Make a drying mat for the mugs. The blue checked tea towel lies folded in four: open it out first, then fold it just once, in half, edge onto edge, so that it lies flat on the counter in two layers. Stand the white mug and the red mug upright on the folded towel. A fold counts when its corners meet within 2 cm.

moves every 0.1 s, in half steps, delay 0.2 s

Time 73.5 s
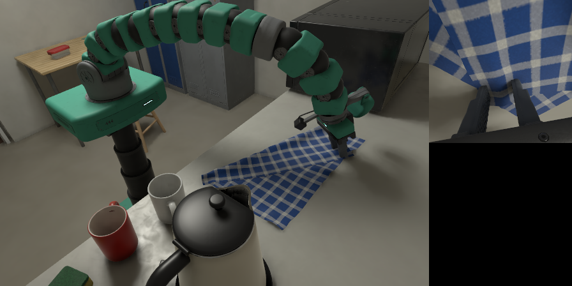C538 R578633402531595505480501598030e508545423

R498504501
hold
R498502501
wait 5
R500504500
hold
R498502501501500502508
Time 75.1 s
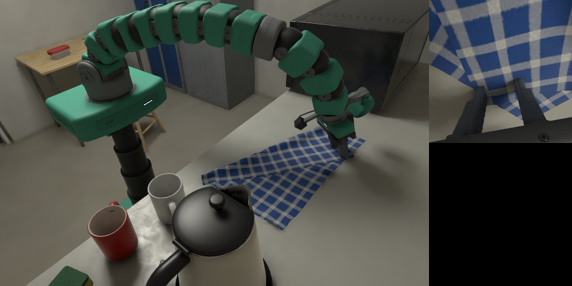C538 R578633402531595505480501598037e508546423

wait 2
R500492500
R500488500500500500492
R495488498498500501500
R492494496497500503492
R494500496
R497506499499500503500
R498508501
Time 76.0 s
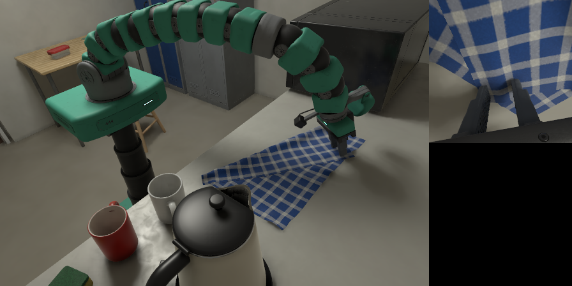C538 R577631401530595504480502598029e507544423

R499508503
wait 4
R499502503
hold
R499502503500498500490
R498502501500498500490
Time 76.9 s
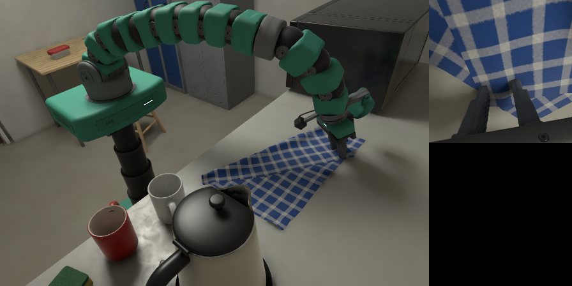C538 R577633401529596504480502598030e508546423

R498502501500500500490
R499502503500500500490
R499502503500500500490
R498500501500500500491
R498500501501500502495
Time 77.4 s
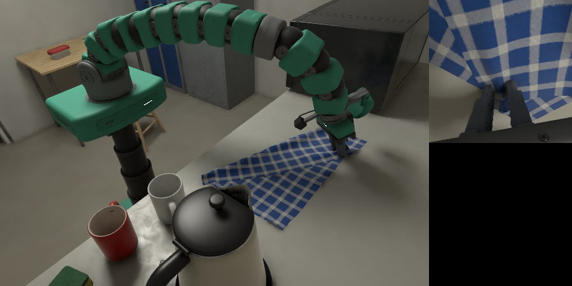C538 R577633401529596504479503598010e508546423

R498502501501500502495
hold
hold
hold
R498502501500500500490
hold
